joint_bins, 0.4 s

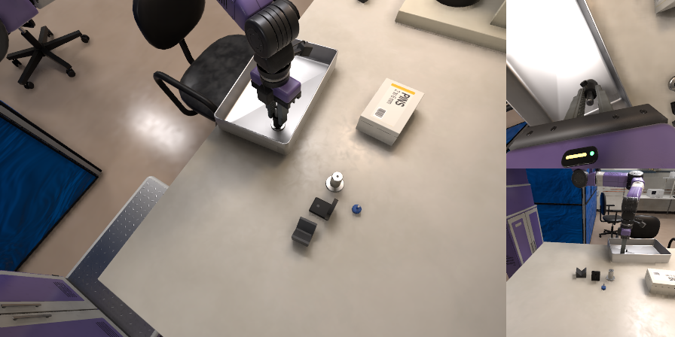R joints 7 91 107 102 93 73 81, 619 -398 50, 0 0 -100, -17 -98 0, 25. Torso joints 380. Camera 260 -643 663, 29 32 -90, 54 -83 -12

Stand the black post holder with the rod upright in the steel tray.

128 128 128 127 128 128 128 103 128
